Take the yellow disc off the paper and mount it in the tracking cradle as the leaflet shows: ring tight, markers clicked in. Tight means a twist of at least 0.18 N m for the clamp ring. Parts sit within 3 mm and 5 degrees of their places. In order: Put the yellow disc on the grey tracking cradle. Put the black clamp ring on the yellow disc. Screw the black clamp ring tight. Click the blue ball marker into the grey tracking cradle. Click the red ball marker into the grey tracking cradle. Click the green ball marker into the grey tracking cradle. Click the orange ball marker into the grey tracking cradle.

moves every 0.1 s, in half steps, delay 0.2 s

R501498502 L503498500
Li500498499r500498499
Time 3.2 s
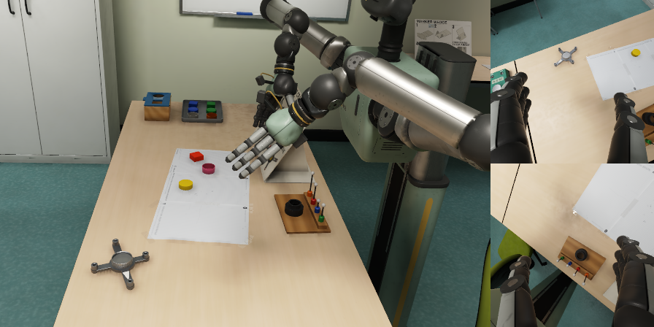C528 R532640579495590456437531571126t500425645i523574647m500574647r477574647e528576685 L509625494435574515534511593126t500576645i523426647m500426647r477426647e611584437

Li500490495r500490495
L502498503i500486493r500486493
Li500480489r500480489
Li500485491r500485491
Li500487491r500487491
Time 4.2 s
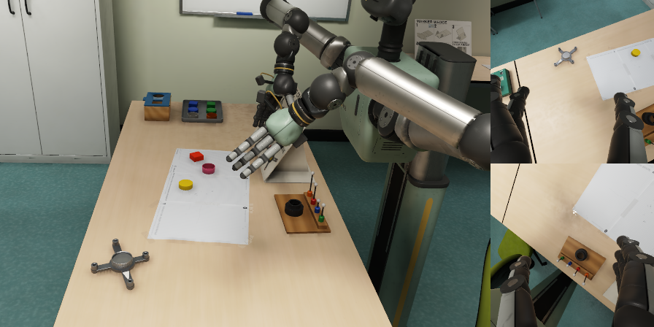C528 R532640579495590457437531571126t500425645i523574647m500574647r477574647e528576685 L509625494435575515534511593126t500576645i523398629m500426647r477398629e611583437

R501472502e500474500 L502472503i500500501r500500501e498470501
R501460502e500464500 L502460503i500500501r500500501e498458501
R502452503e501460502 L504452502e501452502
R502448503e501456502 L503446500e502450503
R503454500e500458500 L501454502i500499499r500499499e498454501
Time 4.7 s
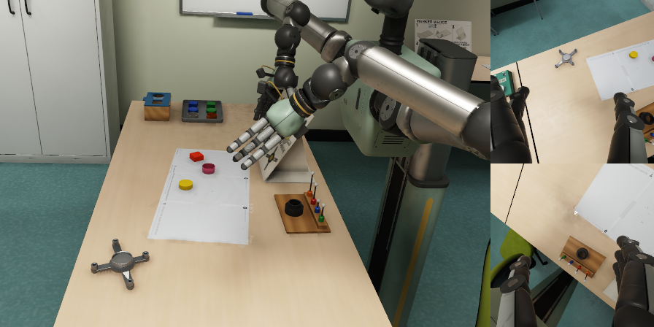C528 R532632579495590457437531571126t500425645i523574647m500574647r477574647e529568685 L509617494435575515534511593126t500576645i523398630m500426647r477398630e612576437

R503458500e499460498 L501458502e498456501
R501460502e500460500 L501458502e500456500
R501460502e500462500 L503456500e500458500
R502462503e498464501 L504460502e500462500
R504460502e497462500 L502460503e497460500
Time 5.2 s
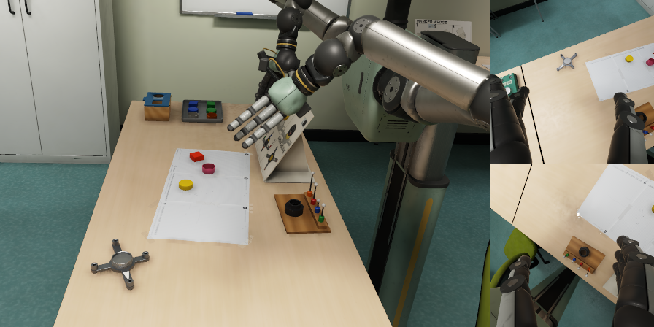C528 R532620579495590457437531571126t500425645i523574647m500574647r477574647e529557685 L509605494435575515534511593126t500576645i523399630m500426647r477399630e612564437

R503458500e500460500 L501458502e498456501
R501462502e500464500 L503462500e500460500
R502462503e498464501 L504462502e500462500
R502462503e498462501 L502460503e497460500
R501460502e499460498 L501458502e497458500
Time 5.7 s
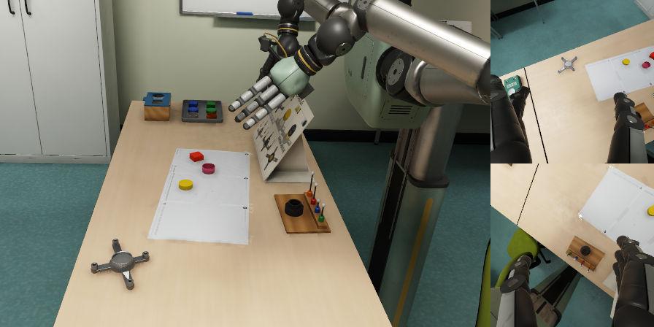C528 R532610579495590457437531571126t500425645i523574647m500574647r477574647e529546685 L509594494435575515534511593126t500576645i523399630m500426647r477399630e612553437

R503464500e497462500 L503462500e497460500
R503474500e496470498 L504474502e496470498
Le496486498
hold
R502498503
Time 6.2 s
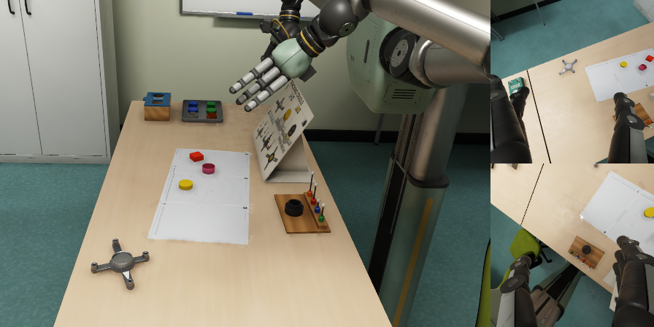C528 R532603579495590457437531571126t500425645i523574647m500574647r477574647e528538685 L509587494435575515534511593126t500576645i523399630m500426647r477399630e611546437

hold
hold
hold
B498500493
B495499481
B491498466
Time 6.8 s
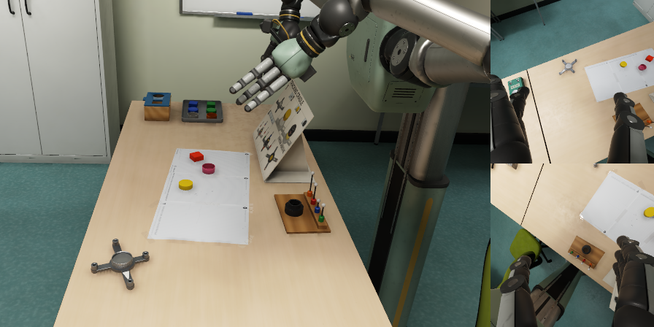C528 R532603579495590457437531571126t500425645i523574647m500574647r477574647e528538685 L509587494435575515534511593126t500576645i523399630m500426647r477399630e611546437

B488497453
B485496442
B483496435
B481496429
B481496427
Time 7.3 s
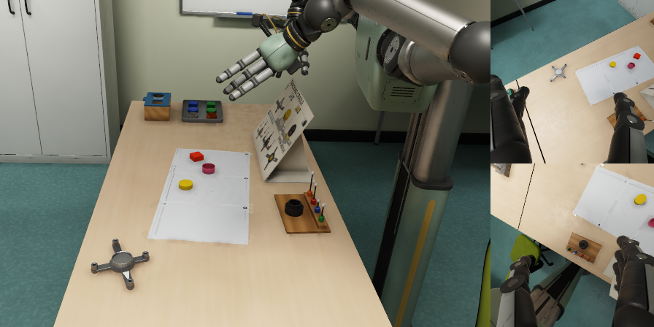C528 R539602595488590458449531581126t500425645i523574647m500574647r477574647e557538702 L502587515438575525549511587126t500576645i523399630m500426647r477399630e591546442

B481496428
B482496433
B484496441
B488497452
B491498463
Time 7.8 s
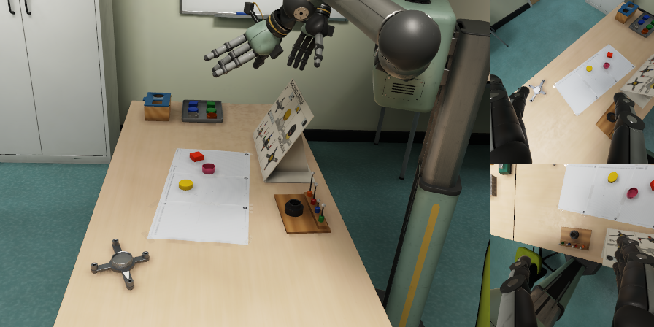C528 R555602617477590463472531591126t500425645i523574647m500574647r477574647e599538715 L499587549447575540570511571126t500576645i523399630m500426647r477399630e567546456

B494499478
B498499492
hold
hold
hold
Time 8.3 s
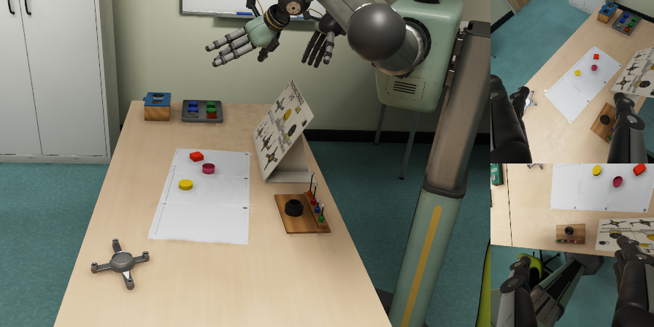C528 R562602624474590465481531593126t500425645i523574647m500574647r477574647e612538717 L500587561451575545576511564126t500576645i523399630m500426647r477399630e560545461

hold
hold
L503498500
L497500500502498499500
L492502499506496498500
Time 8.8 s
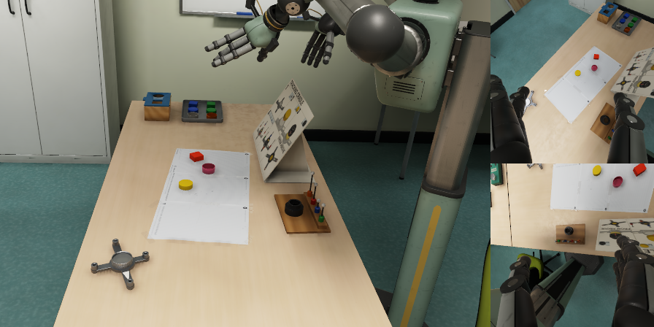C528 R562602624474590465481531593126t500425645i523574647m500574647r477574647e612538717 L500587561451575545576511564126t500576645i523399630m500426647r477399630e560546461

L487504499508494497500e495516496
L480506500512492496500e498518497
L474508499514492495500e495528494
L470514499517490493500e489540495
L463520500519486492500e484544499
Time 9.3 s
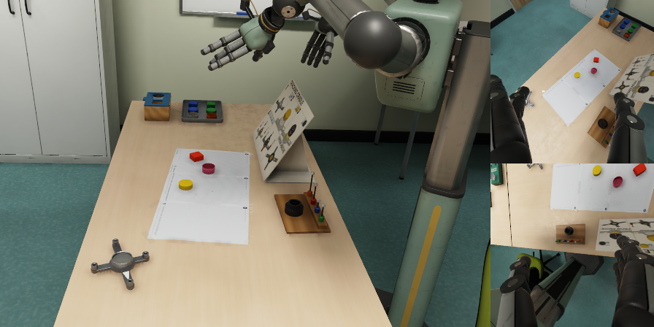C528 R562603624474590465481531593126t500425645i523574647m500574647r477574647e612538717 L496589561451572548573504568126t500576645i523399630m500426647r477399630e559552460

L460526502520486490500e484546502
L456534504519486489500e480552502
L454544508521484488500e473560507
L456554514519484486500e474566511
L455562520519484486500e468568518
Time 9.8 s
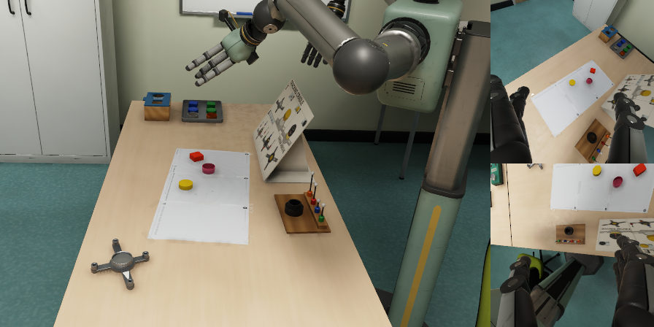C528 R562602624474590465481531593126t500425645i523574647m500574647r477574647e612538717 L484596562451568555563485576126t500576645i523399630m500426647r477399630e554565460

L458572528517484486500e463564527
L461582535513484483500e459568532
L467586546511486485500e456568542
L474596556508488484500e455562547
L480600561504490485500e453554554
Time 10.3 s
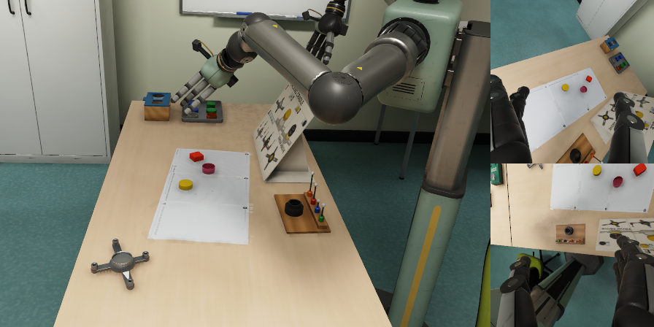C528 R562602624474590465481531593126t500425645i523574647m500574647r477574647e612538717 L471616569453567558548464580126t500576645i523399630m500426647r477399630e544583467

L486602567499492486500e450548561
L494604571495494489500e451544565
L501598570491496491500e453536568
L507596569488498494500e454528570
L510592565485498496500e455522574
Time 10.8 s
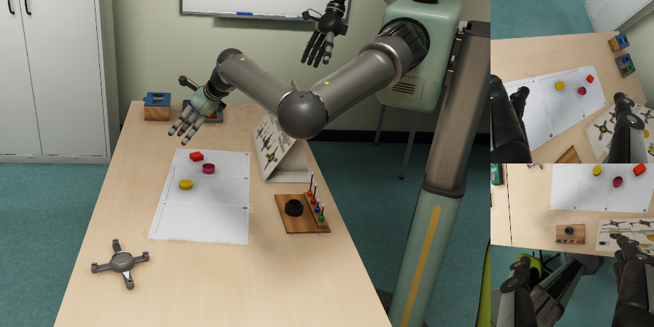C528 R562602624474590465481531593126t500425645i523574647m500574647r477574647e612537717 L466645586458573555537458583126t500576645i523399630m500426647r477399630e531595483

L511584556483500500500e460516571
L512578551482502503500e463508571
L509570543481502504500e466502569
L505560534480502507500e470500568
L501550526480502510500e474496560
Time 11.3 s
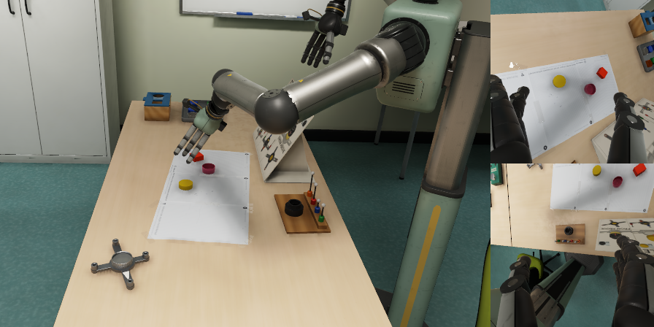C528 R562602624474590465481531593126t500425645i523574647m500574647r477574647e612537717 L467669601460581543536471588126t500576645i523399630m500426647r477399630e521599502

L500542520481502511500e478494558
L496534515484502512500e480490551
L493526510485502511500e484490546
L492518506487502509500e488492541
L494514505489502508500e491494531
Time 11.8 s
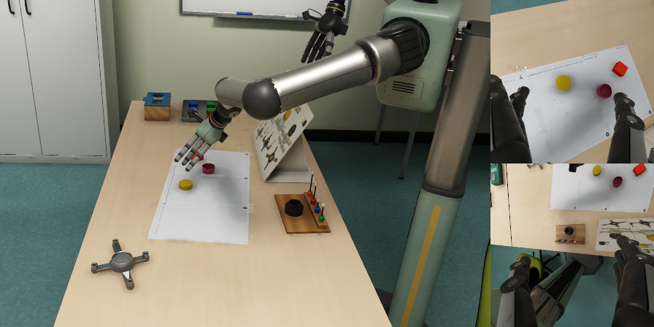C528 R562603624474590465481531593126t500425645i523574647m500574647r477574647e612537717 L466682607453583530540490591126t500576645i523399630m500426647r477399630e515597516

L495510504493502507500e493494525
L496504501495502506500
hold
L502500499
hold
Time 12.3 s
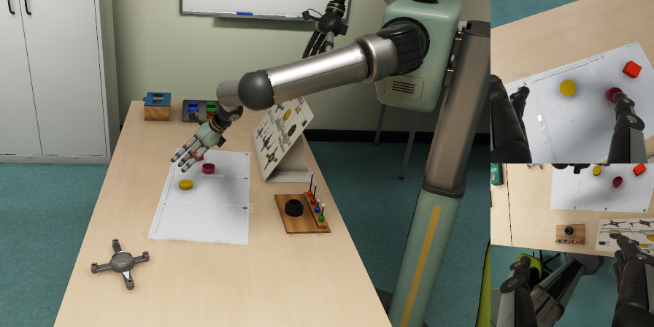C528 R562602624474590465481531593126t500425645i523574647m500574647r477574647e612537717 L463685608448582524542500591126t500576645i523399630m500426647r477399630e513595521

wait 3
L502496499
L504496499
hold
hold
L502516499t500499500m500501500
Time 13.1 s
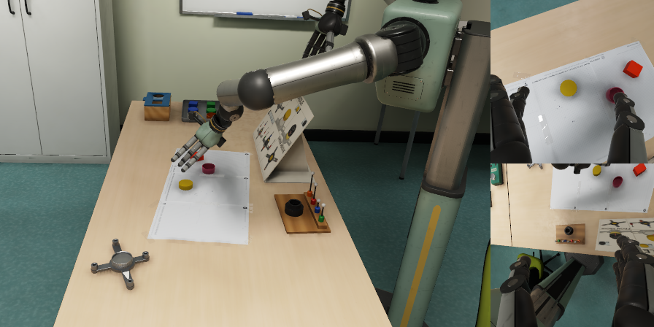C528 R562602624474590465481531593126t500425645i523574647m500574647r477574647e612537717 L464685608448582524542500591126t500576645i523399630m500426647r477399630e513595521

L502540499t500496500m500504500
L503566500t500493500m500508500
L503580500t500490500m500510500
L504572499t500489500m500510500
L504548499t500491500m500510500
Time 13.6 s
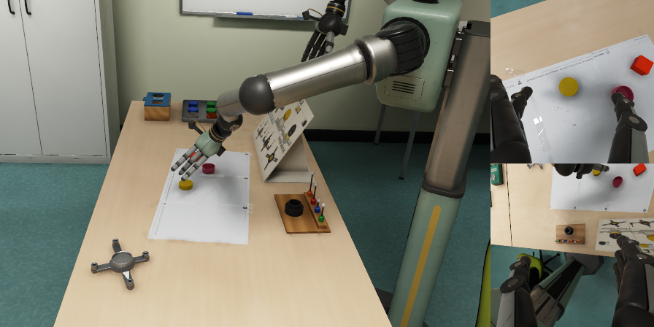C528 R562602624474590465481531593126t500425645i523574647m500574647r477574647e612537717 L464696608448582524542500591120t500570645i523399630m500432647r477399630e514599523

L502522499t500492500m500511500
Lt500494500m500511500
Lt500494500m500511500
Lt500494499m500511500
Lt500493499m500511500
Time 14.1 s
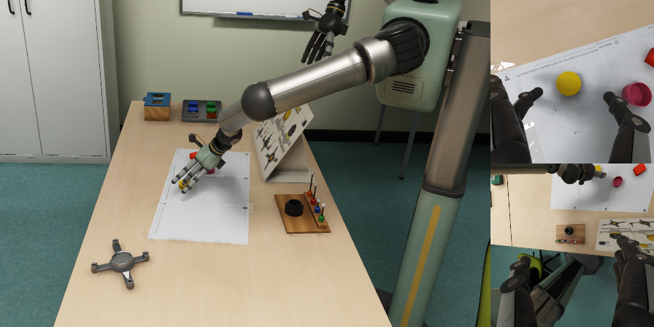C528 R562602624474590465481531593126t500425645i523574647m500574647r477574647e612537717 L464705608448582524542500591092t500558646i523399630m500448647r477399630e516604526

Lt500492499m500504500
Lt500491500m500505500
Lt500491500
Lt500495500m500501500
Lt500496500i500500499m500512499r500500499
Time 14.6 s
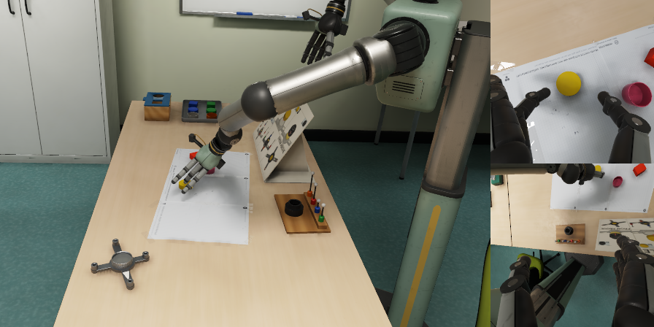C528 R562602624474590465481531593126t500425645i523574647m500574647r477574647e612537717 L464705608448582524542500591070t500547645i523399630m500460647r477399630e516604526

Lt500502500i500499499m500501500r500499499
Lt500499500m500499500
L497504500t500496500i500497497r500497497
L487514499i500496496r500496496
L480526500
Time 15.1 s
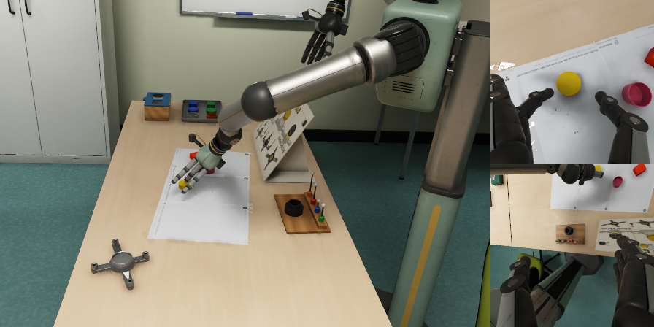C528 R562602624474590465481531593126t500425645i523574647m500574647r477574647e612537717 L463705608448582524542500591065t500545645i523400632m500463647r477400632e516604526

L478532501
L482532503t500498500i500497497m500503500r500497497
L487526502500498500500m500502500
L494520502t500494499i500498499m500509499r500498499
Lt500498500i500497497m500501500r500497497
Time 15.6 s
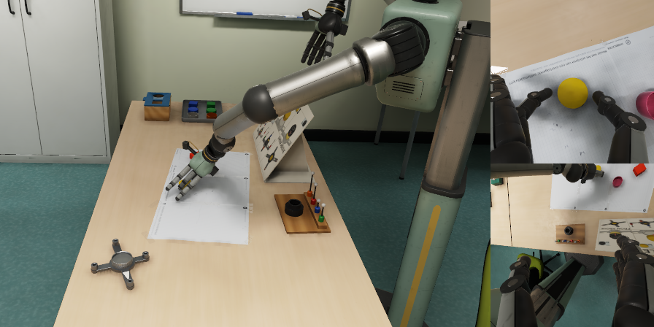C528 R562602624474590465481531593126t500425645i523574647m500574647r477574647e612537717 L458712608448582524542500591061t500541645i523400632m500462647r477400632e517608531

Lt500497500m500505500
L503504500t500499500m500499500
Lt500497500m500503500
Lt500495500m500504501
hold
Lt500495500
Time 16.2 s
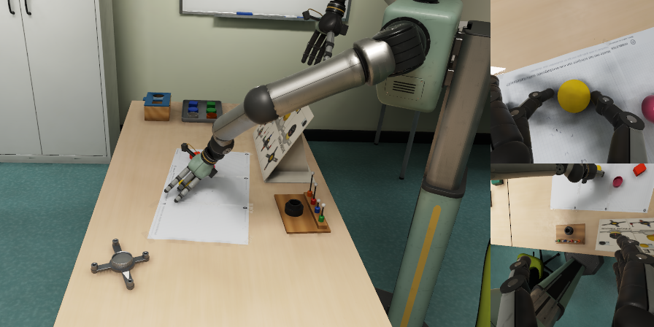C528 R562602624474590465481531593126t500425645i523574647m500574647r477574647e612537717 L457714608447582523541501591055t500537645i523398629m500464646r477398629e517609533

Lt500496500m500505500
hold
Lm500505500
hold
hold
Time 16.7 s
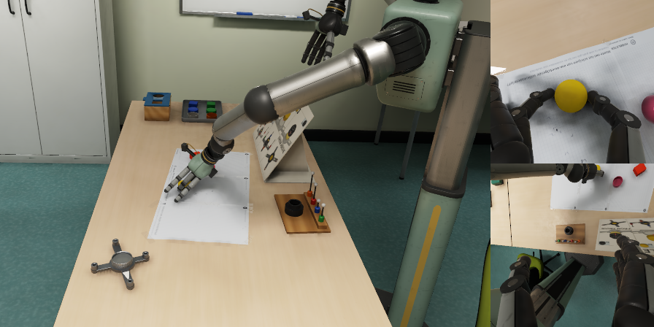C528 R562602624474590465481531593126t500425645i523574647m500574647r477574647e612537717 L457714608447582523541501591049t500532645i523398629m500466646r477398629e517609533

hold
Lm500505500
Lt500498500m500503500
Lt500492498i500503503m500511498r500503503
Lt500487497i500506505m500519496r500506505
L504504499t500487496i500506505m500521495r500506505
Lt500487497i500506505r500506505
Li500506505m500520496r500506505
Li500507505r500506505
Li500507505r500506505
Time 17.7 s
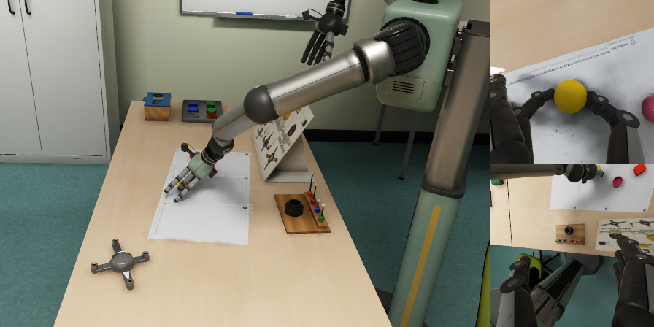C528 R562602624474590465481531593126t500425645i523574647m500574647r477574647e612537717 L457714608447582523541501591044t500529644i523404635m500468646r477402633e517609533

L504498495i500506504m500520495r500507505
L502486489502498499500i500506504r500508506
L494478467502492499500
L487478433502484499500
L481480405502478499500
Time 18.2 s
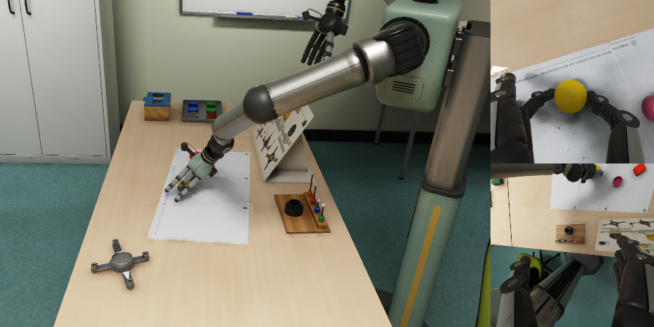C528 R562603624474590465481531593126t500425645i523574647m500574647r477574647e612537717 L457712605447582522539501592044t500529644i523414642m500468646r477411640e517608530

L479484395501476502500
L478484390500474503500
L477486393500474500500
L476484394500474500500
L477484393498476501500
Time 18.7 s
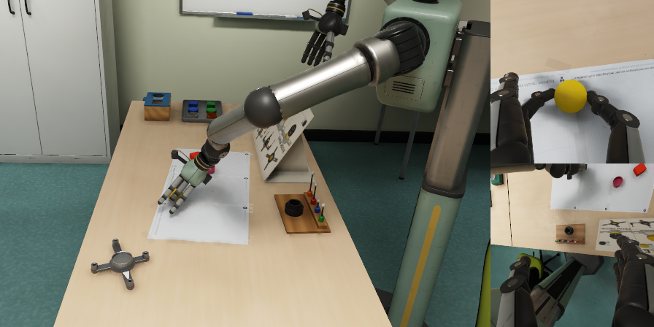C528 R562602624474590465481531593126t500425645i523574647m500574647r477574647e612537717 L452708580443582511520500598044t500529644i523415643m500468646r477411640e518604516

L477484393498476501500
L477486393500474500500
L477486396500474500500
L476484394498474501500
L477484393498474501500
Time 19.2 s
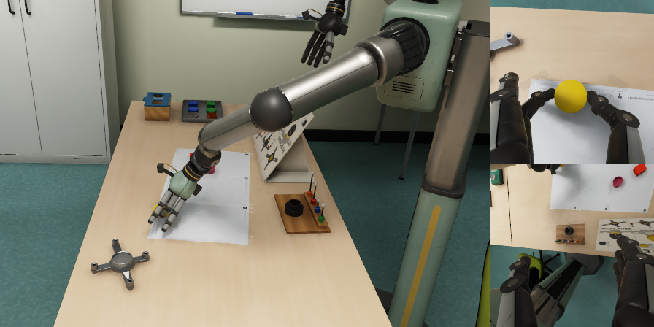C528 R562602624474590465481531593126t500425645i523574647m500574647r477574647e612537717 L445704548442582496494500600044t500529644i523415643m500468646r477411640e522599499

L479486395498474501500
L479486395498474501500
L478486398497472500500
L470492403500472500500
L455506414500474500500
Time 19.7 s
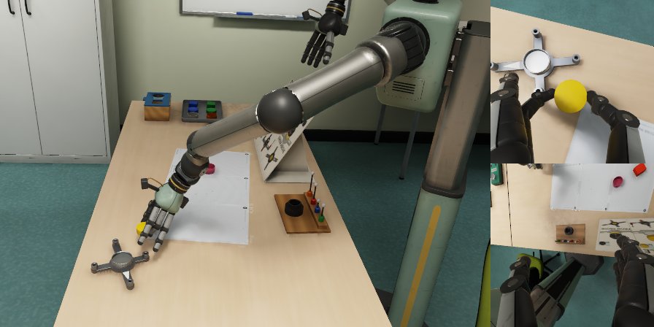C528 R562602624474590465481531593126t500425645i523574647m500574647r477574647e612537717 L439701521444581483472501596044t500529644i523415643m500468646r477411640e525596492

L453516435498480501500
L459516460498486501500
L473512480498492501500
hold
hold
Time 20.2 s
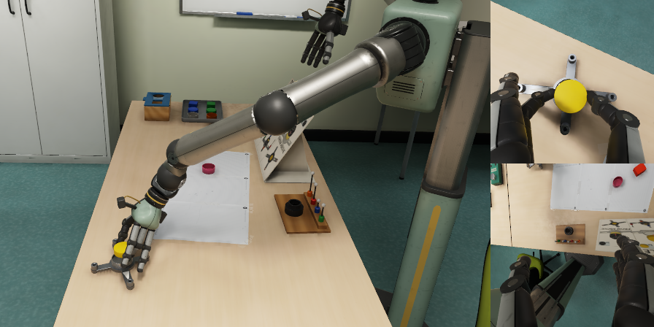C528 R562603624474590465481531593126t500425645i523574647m500574647r477574647e612537717 L428704502448581472454501589044t500529644i523415643m500468646r477411640e523600499

L503496500500500500500
hold
hold
L504502499497500500500
L506508495
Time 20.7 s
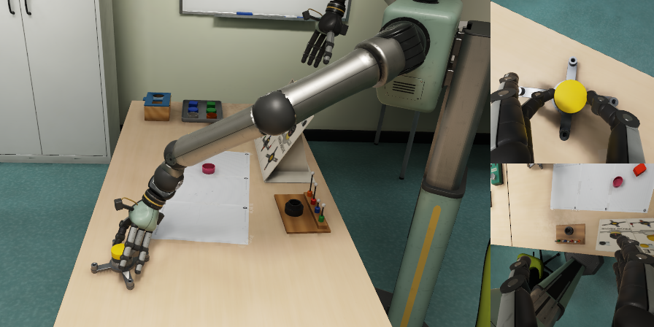C528 R562602624474590465481531593126t500425645i523574647m500574647r477574647e612537717 L428704502449581472453501588044t500529644i523415643m500468646r477411640e523601499

L506510498497500500500
L504508499
L503508500
L503508500t500490498i500499499m500515497
L503506500t500497499i500499500m500505499
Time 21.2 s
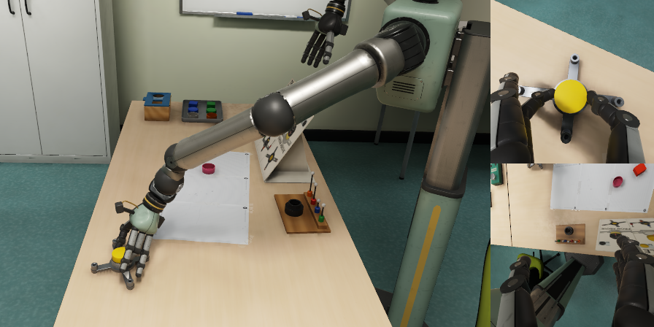C528 R562602624474590465481531593126t500425645i523574647m500574647r477574647e612537717 L428707501449581470453503588044t500529644i523415643m500468646r477411640e522602501

L502506499t500501500i500499500m500499500
Li500501500
L503498500t500501500m500499500
L504488499t500501500i500499500
L506476501t500503500i500495497m500497500
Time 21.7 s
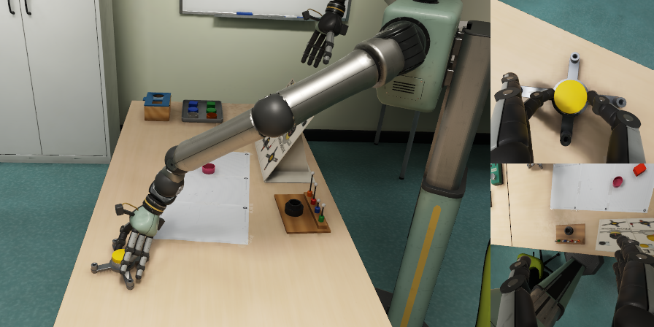C528 R562602624474590465481531593126t500425645i523574647m500574647r477574647e612537717 L428708501449581470453503588047t500531645i523416643m500466646r477411640e522603502

L508462504t500510500i500493495m500493500r500496497
L512452506i500489493r500491493
L515458507t500507500m500497500
L512472506i500489492r500494495
L507486503i500492493r500495496
